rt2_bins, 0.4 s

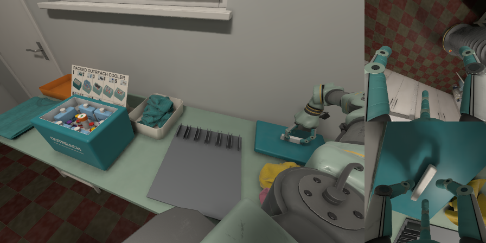R 162 -811 81, 0 0 -100, -50 86 0, 52, tips 0 -34 146, 29 17 146, -30 17 146. L 411 463 451, 0 0 -100, 0 -100 0, 142, tips 0 82 147, 71 -41 147, -71 -41 147. Base. Head -38 41. Camera 89 -53 639, 59 -46 -66, -62 -79 0

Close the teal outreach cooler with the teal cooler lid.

0 128 127 116 128 128 128 186 128 131 128 124 126 127 132 125 127 128 128 128 128 128 128 0 128 128 128 128 128 128 128 128 128 128 128 128 128 128
